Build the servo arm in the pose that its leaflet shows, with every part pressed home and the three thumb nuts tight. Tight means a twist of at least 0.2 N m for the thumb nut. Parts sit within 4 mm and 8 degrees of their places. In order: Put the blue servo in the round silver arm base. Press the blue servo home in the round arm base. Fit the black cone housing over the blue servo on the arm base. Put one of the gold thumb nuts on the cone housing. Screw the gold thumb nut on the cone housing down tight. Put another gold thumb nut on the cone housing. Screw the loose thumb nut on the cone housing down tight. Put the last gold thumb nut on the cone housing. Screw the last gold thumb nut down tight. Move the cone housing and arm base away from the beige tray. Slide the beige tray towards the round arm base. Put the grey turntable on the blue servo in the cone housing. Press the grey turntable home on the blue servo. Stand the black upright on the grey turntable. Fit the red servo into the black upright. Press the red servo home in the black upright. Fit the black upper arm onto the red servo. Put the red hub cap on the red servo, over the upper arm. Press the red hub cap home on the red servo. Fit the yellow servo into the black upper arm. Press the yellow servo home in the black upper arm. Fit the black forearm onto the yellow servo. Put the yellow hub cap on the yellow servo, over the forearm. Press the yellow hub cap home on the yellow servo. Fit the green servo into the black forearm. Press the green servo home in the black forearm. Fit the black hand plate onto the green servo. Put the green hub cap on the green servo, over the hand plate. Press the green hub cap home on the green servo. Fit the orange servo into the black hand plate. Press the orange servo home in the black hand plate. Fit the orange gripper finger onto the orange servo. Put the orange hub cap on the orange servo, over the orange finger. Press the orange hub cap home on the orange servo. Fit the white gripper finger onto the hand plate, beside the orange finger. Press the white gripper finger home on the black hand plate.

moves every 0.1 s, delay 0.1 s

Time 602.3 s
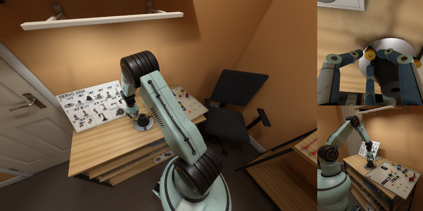C547 R445674375500600500600500501035t500475646i522512646m477513646e478544331 E452548

R500504500501501500500
R500508500
R500510500
R500509500
R500506500500501500500
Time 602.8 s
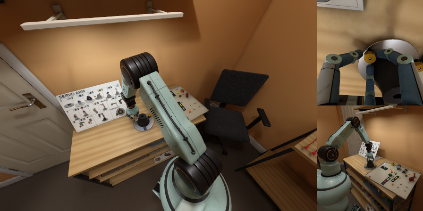C547 R445677375500600500600500500034t500475646i522512646m478512646e477546332 E452548

hold
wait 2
Rt500505500i496498500m504498500
hold
Rt500505500m504498500
Rt500505500i496498500m504498500
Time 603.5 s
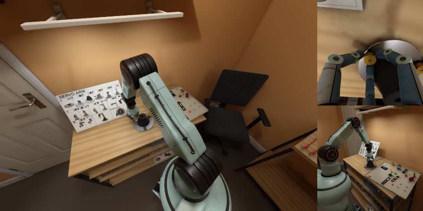C547 R445678375500600500600500499028t500478646i519511646m480511646e477547332 E452548

Rt500505500m504498500
Rt500499500i496498500m500501500
Rt500506497i494496497m507496497
Rt500518491i480488488m521488487
Rt500523488i475485482m527485482
hold
Rm525486484
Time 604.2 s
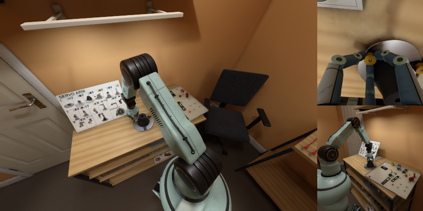C547 R445678375500600500600500499019t500483646i515509646m484509646e477547332 E452548

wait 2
R500499500500504500500
R500499500500509500500
R500499500500511500500
R500499500500512500500
R501499501500512500500t500522488i473486482m525485483
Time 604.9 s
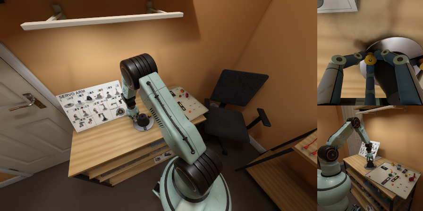C547 R445678375500600500599500486019t500483646i516508646m485509645e477547332 E452548

R501499501500512500500t500525485i469485478m527482479
R500499501500511500500t500528483i466483474m530480476
R500499501500511500500t500529481i465483472m531480474
R501499500500512500500t500528482
R501499500500512500500
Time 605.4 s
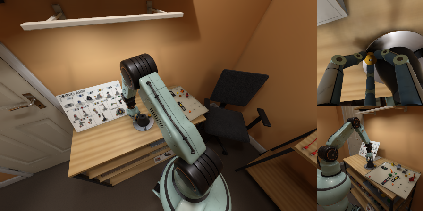C547 R445679375500600500594500465018t500483646i517508646m486509645e477547332 E452548

R501499500500512500500
R501499500500511500500m529479475
R500499499500507500500
Ri463485472m528478475
hold
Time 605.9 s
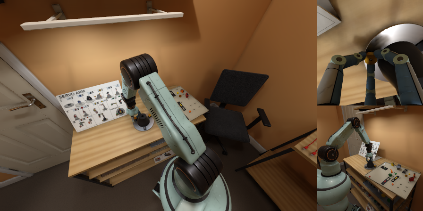C547 R445679375500600500587500450018t500483646i518507646m487509645e477547332 E452548

hold
Rt500515493i479492489m515488490
Rt500499500i500499500m501500500
Rt500498500i502501500m498501500
Rt500496500i503502500m497502500
Rm497501500
Rm498501500
